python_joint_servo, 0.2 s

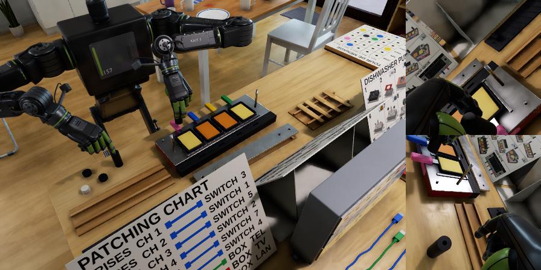R joints 91 76 -84 133 88 -58 11, 372 -199 116, 0 0 -100, 66 75 0, 59, tips 15 -3 124, 15 98 125, 6 43 74, -10 40 66, -21 39 59. L joints 92 40 -83 140 60 -95 91, 368 90 124, 0 -1 -100, -99 11 0, 20, tips 15 -30 124, 23 -64 125, 6 -65 125, -10 -43 56, -22 -42 51. Torso joints 406. Base. Camera 1068 -205 767, -61 34 -71, 53 85 -5
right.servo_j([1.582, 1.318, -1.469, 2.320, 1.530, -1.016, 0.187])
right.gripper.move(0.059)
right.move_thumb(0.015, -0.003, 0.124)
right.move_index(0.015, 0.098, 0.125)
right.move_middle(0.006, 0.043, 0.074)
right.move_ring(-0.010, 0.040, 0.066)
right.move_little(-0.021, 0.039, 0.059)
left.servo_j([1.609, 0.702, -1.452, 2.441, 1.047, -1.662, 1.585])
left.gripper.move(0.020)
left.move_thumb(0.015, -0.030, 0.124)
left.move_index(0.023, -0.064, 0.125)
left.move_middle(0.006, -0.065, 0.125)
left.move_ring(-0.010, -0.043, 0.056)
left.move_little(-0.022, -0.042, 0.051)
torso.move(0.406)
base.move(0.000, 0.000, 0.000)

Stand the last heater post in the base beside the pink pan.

right.servo_j([1.557, 1.252, -1.476, 2.300, 1.590, -0.990, 0.049])
right.move_index(0.015, 0.097, 0.125)
right.move_little(-0.022, 0.039, 0.059)
left.servo_j([1.644, 0.891, -1.425, 2.450, 1.113, -1.600, 1.459])
left.gripper.move(0.005)
left.move_thumb(0.015, -0.040, 0.121)
left.move_index(0.023, -0.060, 0.124)
left.move_middle(0.006, -0.059, 0.123)
left.move_little(-0.021, -0.041, 0.051)
torso.move(0.405)
